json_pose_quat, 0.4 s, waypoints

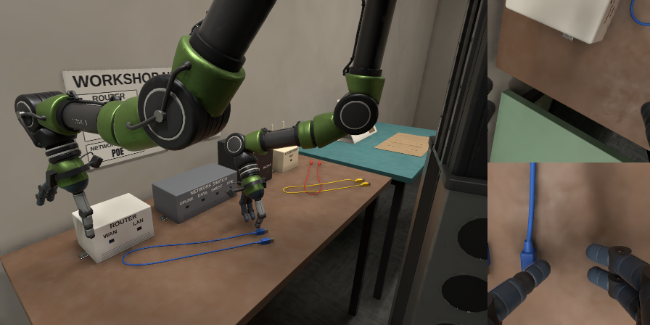R 351 -165 30, -4 -3 -100, 81 -59 -1, 32, tips 0 -25 145, 12 24 147, -12 24 147. L 640 222 175, 34 0 -94, -94 0 -34, 126, tips 0 75 145, 12 -74 147, -12 -74 147. Base. Camera 27 560 514, 42 -84 -35, -90 -44 0
{"right": {"position": [0.351, -0.165, 0.030], "rotation": [0.007, 0.891, 0.453, -0.024], "gripper": 0.032, "thumb": [0.000, -0.025, 0.145], "index": [0.012, 0.024, 0.147], "middle": [-0.012, 0.024, 0.147]}, "left": {"position": [0.640, 0.222, 0.175], "rotation": [0.122, -0.697, 0.696, -0.123], "gripper": 0.126, "thumb": [0.000, 0.075, 0.145], "index": [0.012, -0.074, 0.147], "middle": [-0.012, -0.074, 0.147]}, "base": [0.000, 0.000, 0.000]}

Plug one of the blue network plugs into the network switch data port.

{"right": {"position": [0.346, -0.160, 0.030], "thumb": [0.000, -0.026, 0.146], "index": [0.012, 0.023, 0.146], "middle": [-0.012, 0.023, 0.146]}}
